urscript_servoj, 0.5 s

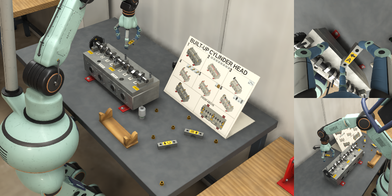R joints -18 27 85 3 59 84, 505 187 1001, -2 9 -100, 37 -92 -9, 87, tips 0 -50 147, 46 25 147, -46 25 147. Torso joints 265. Base. Camera -476 -1208 1988, 49 61 -62, 79 -62 1
servoj([-0.3092, 0.4715, 1.4899, 0.0595, 1.0341, 1.4644])
rq_move(98)
set_thumb([0.000, -0.050, 0.147])
set_index([0.046, 0.025, 0.147])
set_middle([-0.046, 0.025, 0.147])
set_torso([0.265])
set_base([0.000, 0.000, 0.0000])

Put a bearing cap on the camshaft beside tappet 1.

servoj([-0.5423, 0.3108, 1.6327, 0.0099, 1.0227, 2.0430])
rq_move(125)
set_index([0.027, 0.022, 0.145])
set_middle([-0.027, 0.022, 0.145])
